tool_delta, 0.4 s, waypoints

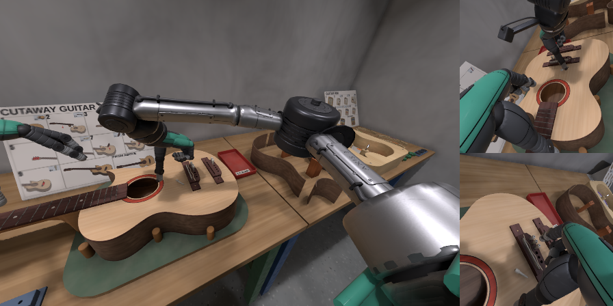R -140 281 357, 0 100 0, 49 0 87, 71, tips 15 -11 123, 15 106 124, 6 43 74, -10 40 66, -21 39 59. L -327 204 214, 27 96 7, -50 20 -84, 96, tips 15 12 123, 21 -106 124, 4 -106 125, -13 -107 122, -28 -104 102. Base. Camera 1305, 3 53 84, 100 -6 0

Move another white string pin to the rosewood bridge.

R500500508500500499480t500516500i500488502r500500500l500500500 L500500500500500499500 B500500500
